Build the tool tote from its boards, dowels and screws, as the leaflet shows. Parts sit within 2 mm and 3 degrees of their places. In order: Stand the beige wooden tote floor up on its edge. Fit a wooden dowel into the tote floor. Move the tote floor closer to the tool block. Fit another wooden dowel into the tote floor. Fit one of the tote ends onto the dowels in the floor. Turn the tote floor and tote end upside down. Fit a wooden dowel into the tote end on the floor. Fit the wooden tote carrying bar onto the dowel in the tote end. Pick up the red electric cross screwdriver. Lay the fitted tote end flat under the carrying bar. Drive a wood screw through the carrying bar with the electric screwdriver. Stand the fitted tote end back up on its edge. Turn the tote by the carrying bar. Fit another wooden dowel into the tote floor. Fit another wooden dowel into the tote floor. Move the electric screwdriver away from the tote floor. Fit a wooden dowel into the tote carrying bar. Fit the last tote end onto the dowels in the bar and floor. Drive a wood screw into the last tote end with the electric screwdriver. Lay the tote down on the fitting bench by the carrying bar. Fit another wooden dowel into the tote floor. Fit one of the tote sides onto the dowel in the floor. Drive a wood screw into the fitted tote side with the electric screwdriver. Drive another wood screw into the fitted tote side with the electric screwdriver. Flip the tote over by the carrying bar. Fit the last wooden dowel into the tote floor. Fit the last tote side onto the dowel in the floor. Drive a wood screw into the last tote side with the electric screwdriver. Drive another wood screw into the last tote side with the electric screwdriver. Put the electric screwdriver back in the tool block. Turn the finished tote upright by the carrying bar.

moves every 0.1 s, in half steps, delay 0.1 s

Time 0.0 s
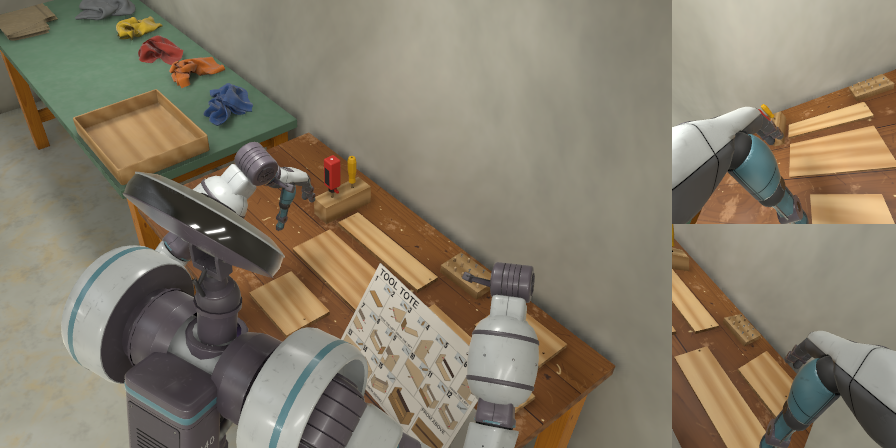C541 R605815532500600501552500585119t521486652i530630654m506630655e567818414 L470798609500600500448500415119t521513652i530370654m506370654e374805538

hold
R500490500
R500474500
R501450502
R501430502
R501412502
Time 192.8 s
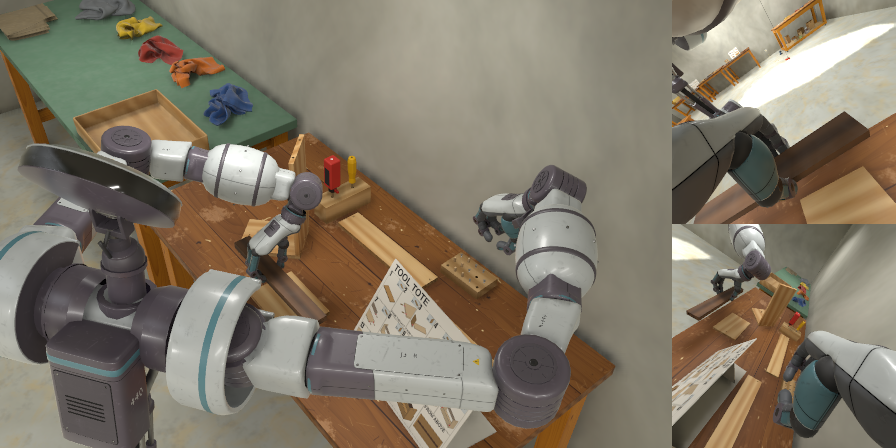C541 R591763539501600500445501583006t524539633i527577635m509555593e577722413 L454816569499600500581500559043t521475653i528412654m505412654e373732583

B485513498
B476521498
B472523498
Lt504450481i501532489 B476520498
L497498499499500498500 B486512499
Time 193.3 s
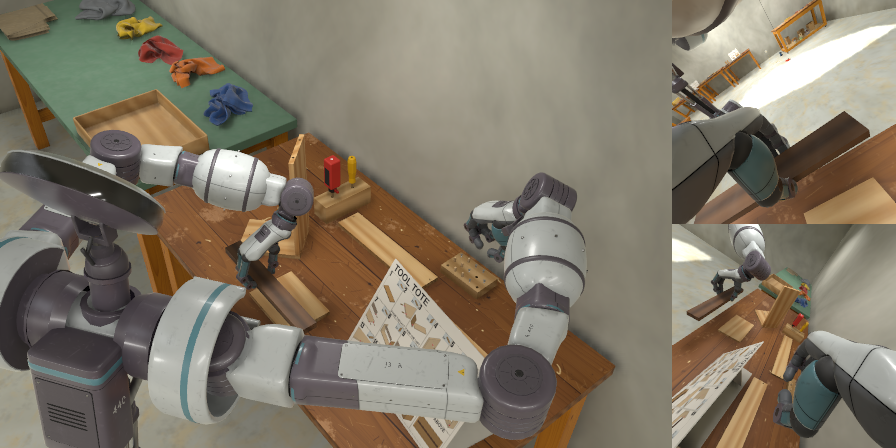C541 R583764532500600500445501584006t524539633i527577635m509555593e567722407 L446816564499600500581501559043t521475653i528412654m505412654e365732577

hold
L514508510
hold
hold
hold
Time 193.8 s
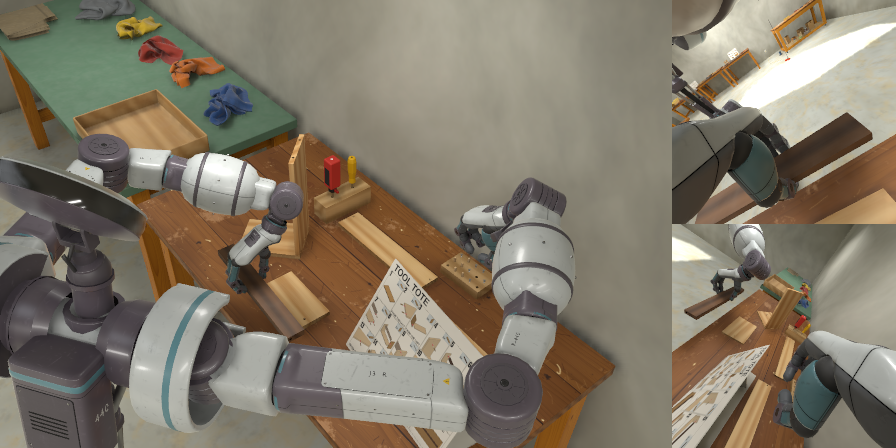C541 R580765530501600499445501584006t524539633i527577635m509555593e564722404 L443817561499600500581501558043t520475653i530412654m506411655e361733575

hold
hold
hold
hold
hold
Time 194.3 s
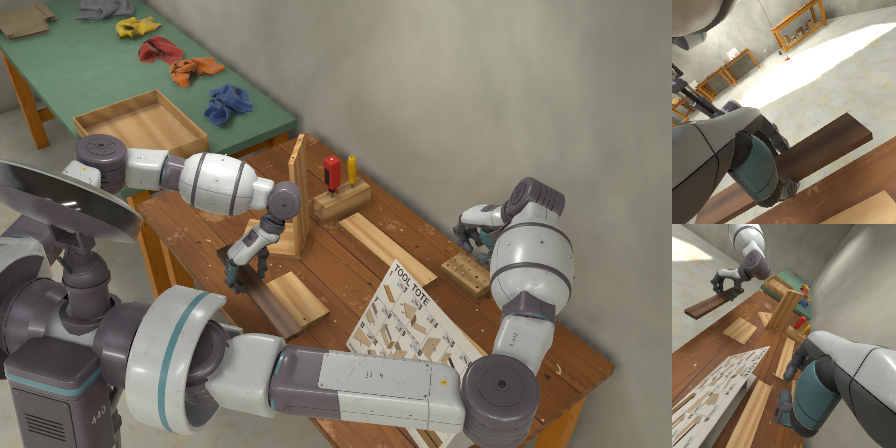C541 R578763529501600500445501584006t524539633i527577635m509555593e563722404 L442816561500600500581500558043t520475653i530412654m506411655e361732574

L500490496503498497500
L501484491507496495500t507450481
L505478490512494493500
L509474490514492493500
L513468489515490490500
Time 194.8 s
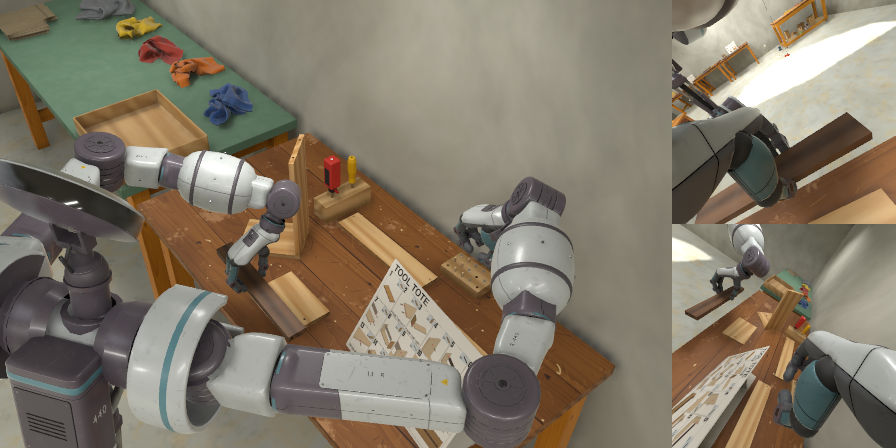C541 R578763529501600500445501584006t524539633i527577635m509555593e563722404 L443814560502600505580495560043t521475653i530412654m506411654e360731575

L512464487517488489500
L512462485519488489500e488464502
L511462483521488488500
L512460485521488488500
L513462484519488487500
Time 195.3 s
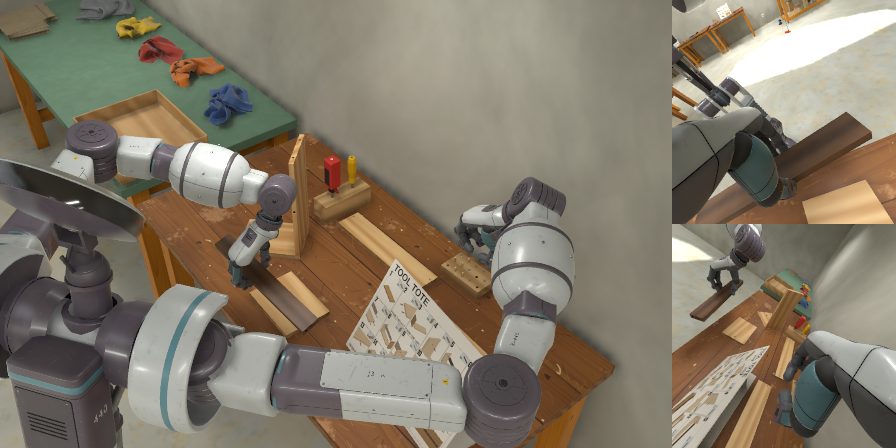C541 R578763529501600500445501584006t524539633i527577635m509555593e564722404 L446805557510597523572477565043t521475653i530412654m506411654e357723575

L514462486519488487500
L514464486519490489500
L512464487519490489500e503462497
L513464484519488489500
L513464484519488489500
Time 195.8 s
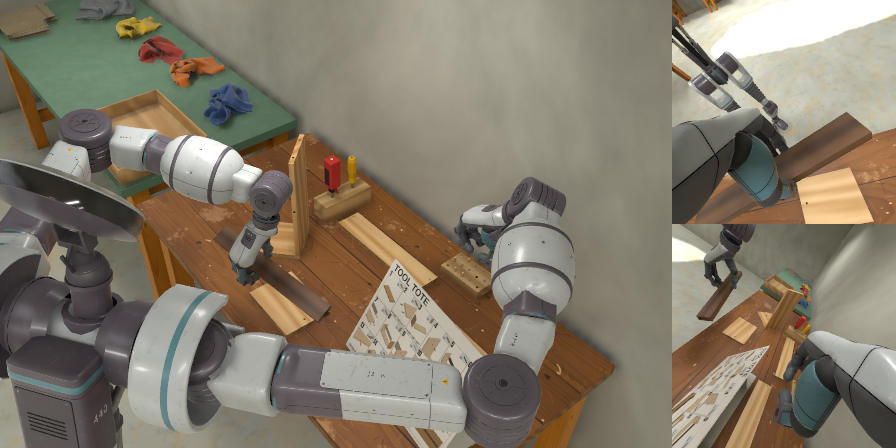C541 R578763529501600500445501584006t524539633i527577635m509555593e564722404 L450796555517590541562458566043t521475653i530412654m506411654e357715575

L513464484519488489500
L514464486521488488500
L513464484521488488500
L513464484521490488500
L514464486519490489500
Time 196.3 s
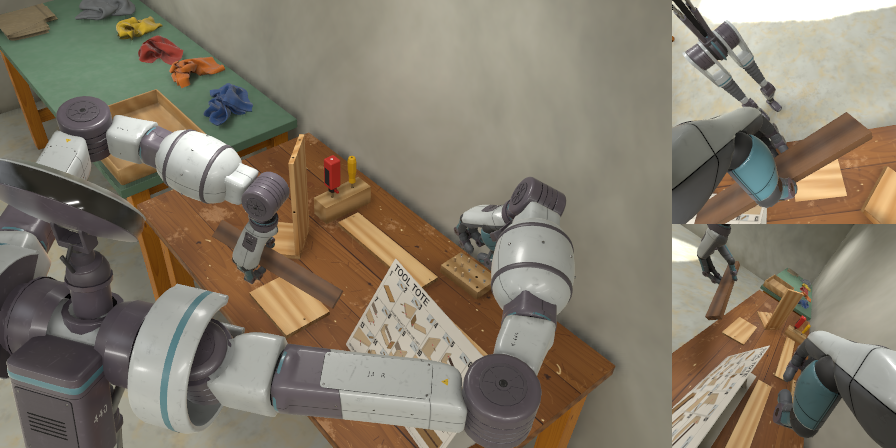C541 R578763529501600500445501584006t524539633i527577635m509555593e564722404 L454786552520578559550440563043t521475653i530412654m506411654e359706574

L514464486519488489500
L516464486521488488500
L516464486521488488500e525460486
L514466486521488488500
L514466486521488488500
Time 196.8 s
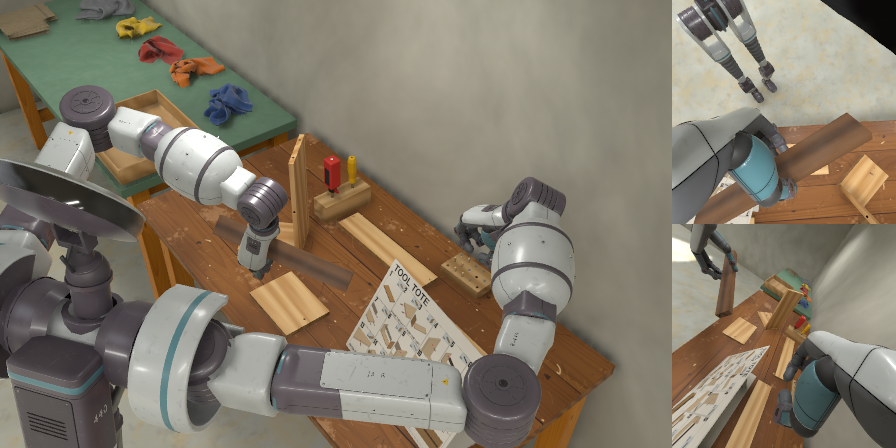C541 R578763529501600500445501584006t524539633i527577635m509555593e564722404 L458777549520564574537425555043t521475653i530412654m506411654e365698571

L514468486519490489500
L515464488521490488500t508450481
R500500500 L516464486521488488500
L516466486521488488500
L517466487521488488500
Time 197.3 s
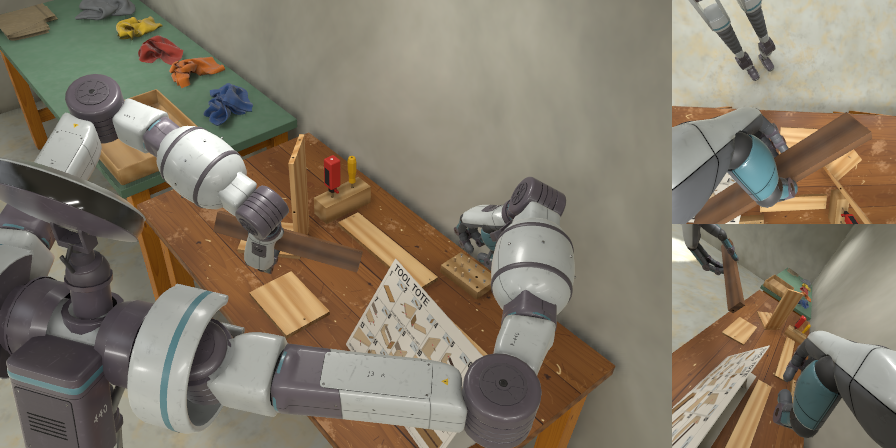C541 R578763529501600500445501584006t524539633i527577635m509555593e564722404 L461767546517547587523413543043t522475653i530412654m506411654e372690567

L514466493522490485500
L513468495522490483500
L510472503523490483500
L508476510523492481500
L503482520523496481500e501478491
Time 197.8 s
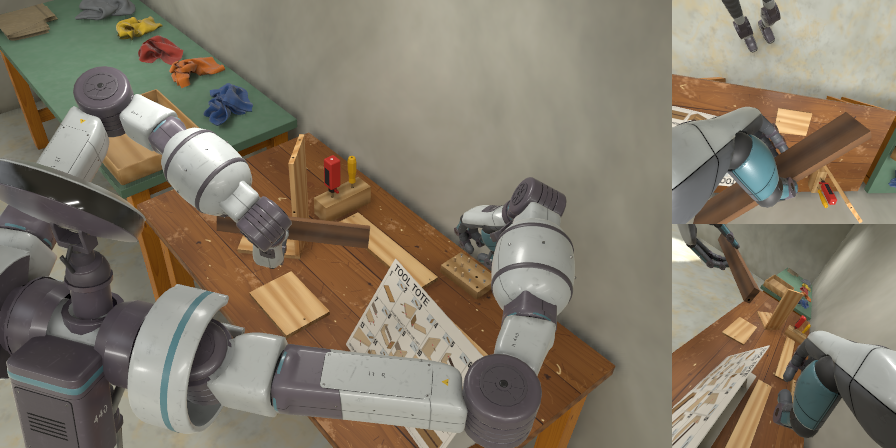C541 R578763529501600500445501584006t524539633i527577635m509555593e564722404 L465759545513527595508404526043t522475653i530412654m506411654e379683563

L500488528520498480500e492482495
L499492537519500478500
L495498543519502476500
L491502550519504476500
L491504550519506478500
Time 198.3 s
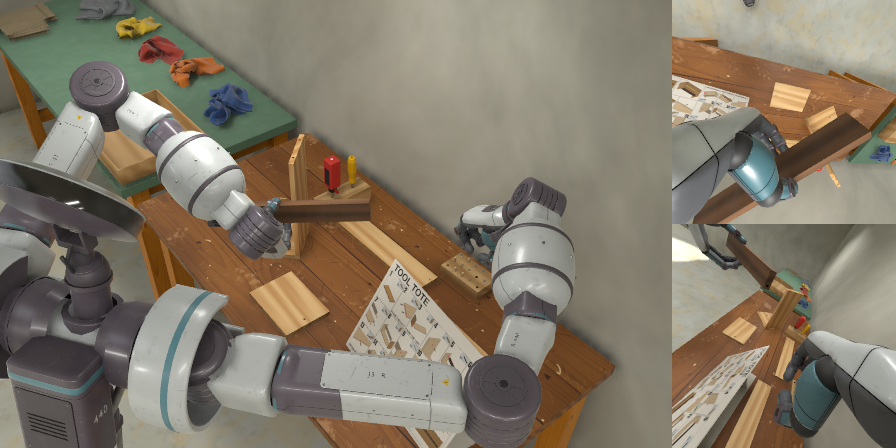C541 R579763529501600500445500584006t524539633i527577635m509555593e564722404 L465755553514507599489401508043t522475653i530412654m506411654e377680562

L493502533512504485500
hold
hold
L501500497
hold
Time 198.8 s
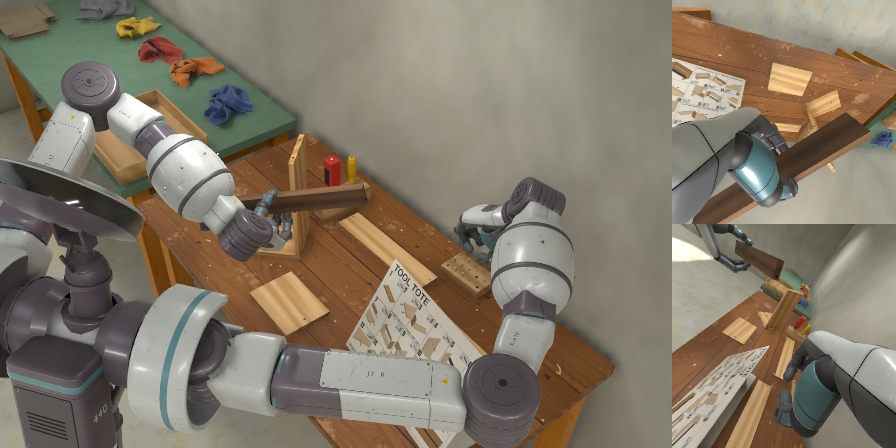C541 R578763529501600500445501584006t524539633i527577635m509555593e564722404 L464755560517497599479402500043t522475653i530412654m506411654e372681564

hold
L496502525509502490500
L493504545516504479500
L489506557520506473500
L491506555520506473500
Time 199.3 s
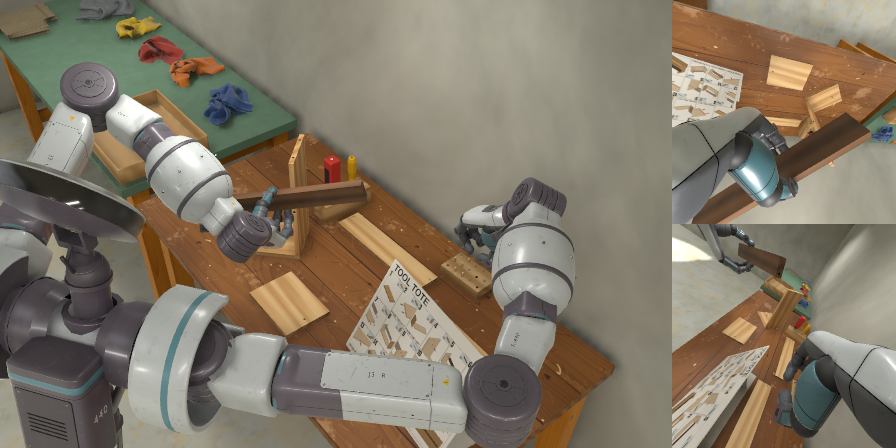C541 R579764529501600500445500584006t524539633i527577635m509555593e564722404 L464755564517490598472404495043t522475653i530412654m506411654e369682565

L491506557521506475500
L493506556519506476500e460540519
L491504557519506476500e451560524
L491506557521506475500e455558523
L489506557521506475500
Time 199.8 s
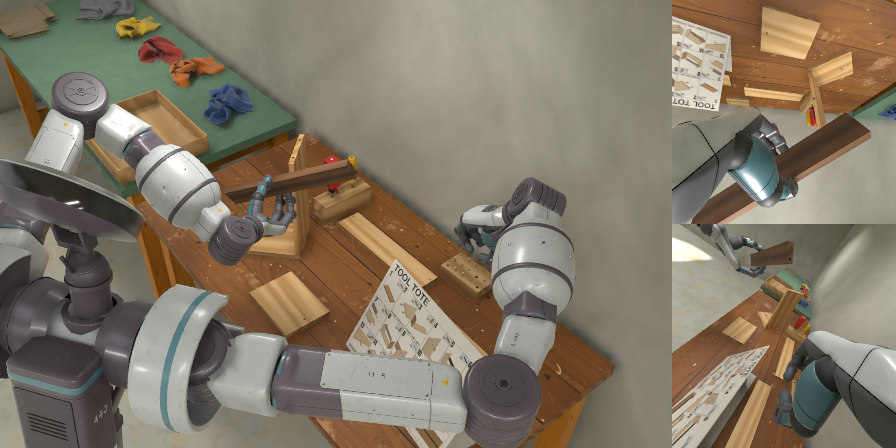C541 R579763529501600500445500584006t524539633i527577635m509555593e563722404 L462756578517470594452414482043t522475653i530412654m506411654e359691570

L491504557521506475500
L491506557519506476500
L492512559516506475500
L488516564514508474500e465538509
L481524569509508473500e458538507
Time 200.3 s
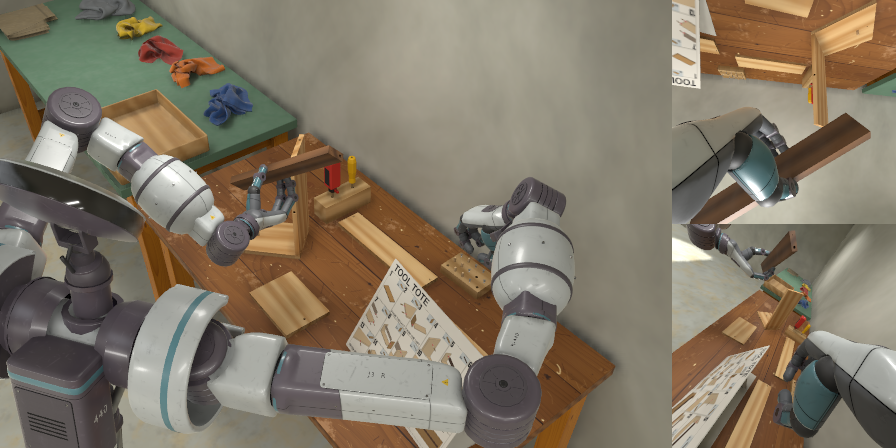C541 R578763529501600500445501584006t524539633i527577635m509555593e564722404 L460757593512452587433431472043t523475653i530412654m506412654e351702574

L476530573503508473500t505450481e449542506
L473536572495508474500e445544506
L472542568489510476500e442540505
L471546564485510478500e441536501
L471544560484510480500e442530498
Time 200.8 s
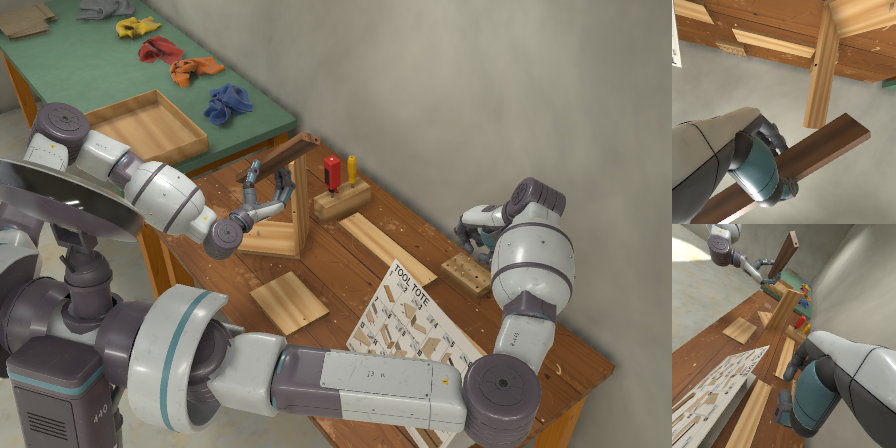C541 R578764529501600500445501584006t524539633i527577635m509555593e564722404 L454765610506450587418449476043t523475653i530412654m506412654e339713575

L470544556483510483500e445526495
L469546554481510484500e447526494
L470542556481510484500e449526494
L472542555481510484500e451526495
L472544555481510484500e453528494
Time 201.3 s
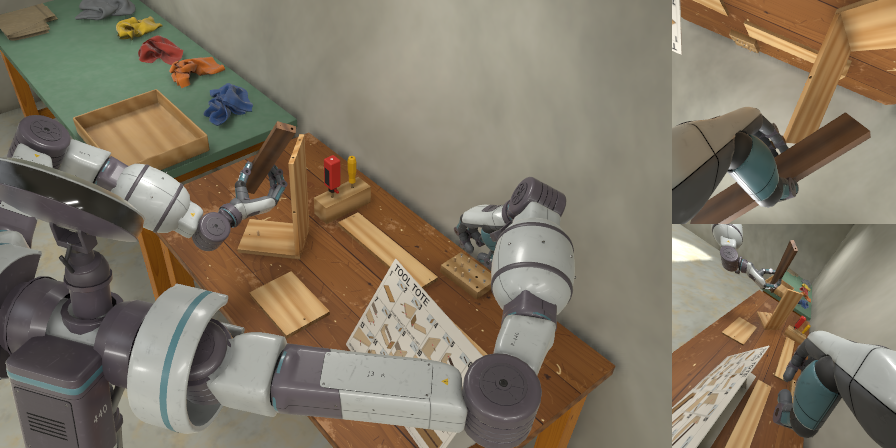C541 R578763529501600500445500584006t524539633i527577635m509555593e563722404 L447777625506463593409460490043t523475653i530412654m506412654e326720574

L472540555480510482500e456526491
L470540556480508482500
L469544554481508484500
L469546554481510484500
L470542556483510483500e467530491
